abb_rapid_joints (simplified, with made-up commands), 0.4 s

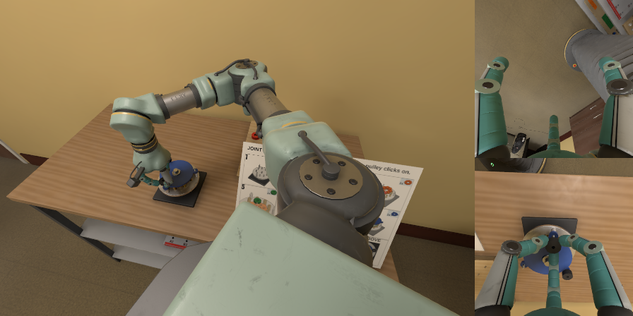R joints 81 51 -89 113 -131 105 -143, 451 -255 117, 0 -1 -100, 99 -14 0, 20, tips 0 -18 146, 15 8 146, -16 9 146. L joints 112 60 -74 122 -120 148 -80, 346 292 384, 0 0 -100, 0 -100 0, 142, tips 0 82 147, 71 -41 147, -71 -41 147. Torso joints 440. Base. Head -58 48. Camera 67 -67 624, 35 -57 -74, -85 -53 0
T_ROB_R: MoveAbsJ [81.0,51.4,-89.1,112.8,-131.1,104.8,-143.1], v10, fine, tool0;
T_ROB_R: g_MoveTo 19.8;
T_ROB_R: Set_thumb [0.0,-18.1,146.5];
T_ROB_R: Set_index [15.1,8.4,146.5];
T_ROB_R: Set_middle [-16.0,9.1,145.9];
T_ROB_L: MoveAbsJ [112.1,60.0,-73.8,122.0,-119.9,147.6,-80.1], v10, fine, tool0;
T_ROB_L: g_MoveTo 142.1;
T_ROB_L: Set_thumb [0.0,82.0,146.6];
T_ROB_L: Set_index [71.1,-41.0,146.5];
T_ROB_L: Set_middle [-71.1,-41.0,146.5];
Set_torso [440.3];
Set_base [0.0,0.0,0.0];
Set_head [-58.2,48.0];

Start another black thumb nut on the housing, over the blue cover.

T_ROB_R: MoveAbsJ [80.0,51.2,-89.3,112.7,-131.5,103.9,-142.6], v20, fine, tool0;
T_ROB_R: g_MoveTo 5.0;
T_ROB_R: Set_thumb [0.0,-9.7,142.6];
T_ROB_R: Set_index [5.1,1.4,141.4];
T_ROB_R: Set_middle [-7.8,3.3,141.8];
Set_head [-58.1,48.0];
